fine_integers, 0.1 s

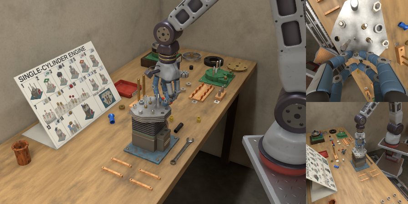R 654 -214 186, 1 0 -100, 58 -81 1, 12, tips 19 -16 147, 18 12 147, -18 8 147, -18 -6 147. Base. Camera 755 753 761, -5 -85 -52, -100 6 0
65372,-21442,18642,29871,9545,103,1182,1866,-1615,14652,1842,1166,14668,-1842,845,14706,-1842,-597,14739,0,0,0

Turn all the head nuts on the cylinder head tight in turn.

65305,-21372,18453,29884,9553,41,0,1866,185,13852,1842,-1434,13368,-1842,-1555,13306,-1842,1903,13239,0,2,1
